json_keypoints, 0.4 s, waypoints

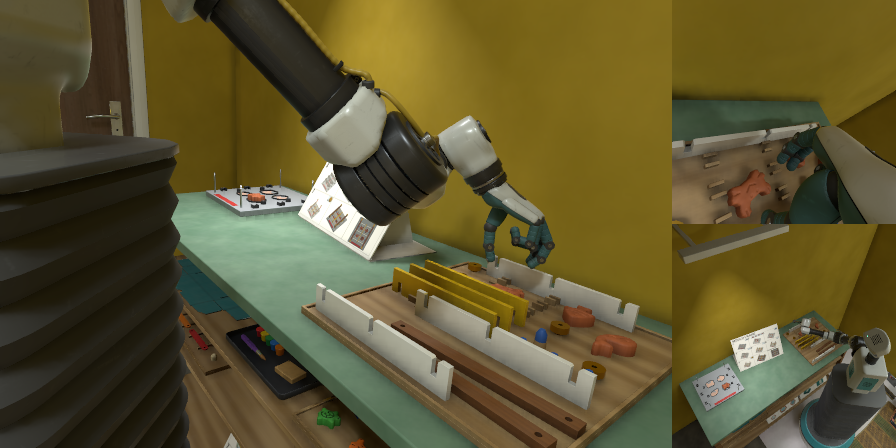R 376 -633 873, 0 0 -100, -7 -100 0, 52, tips 15 13 124, 24 81 125, 7 81 125, -10 41 66, -21 39 59. Base. Camera -401 -419 1126, 95 13 -27, 14 -99 5
{"arm": {"points": [376.9, -632.8, 992.8, 379.0, -596.4, 872.9, 373.9, -668.7, 872.8], "thumb": [15.0, 13.2, 124.5], "index": [24.1, 80.8, 124.9], "middle": [6.7, 80.6, 125.0], "ring": [-9.7, 40.7, 65.7], "little": [-21.5, 39.3, 59.3]}, "base": [0.0, 0.0, 0.000]}

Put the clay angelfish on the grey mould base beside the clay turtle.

{"arm": {"points": [328.6, -734.2, 977.7, 335.1, -698.5, 857.7, 322.3, -769.9, 857.7], "thumb": [15.1, 13.2, 124.5], "index": [24.2, 80.9, 124.9], "middle": [6.7, 80.7, 125.0], "ring": [-9.7, 40.7, 65.5], "little": [-21.4, 39.2, 59.1]}, "base": [-0.1, -0.1, 0.000]}
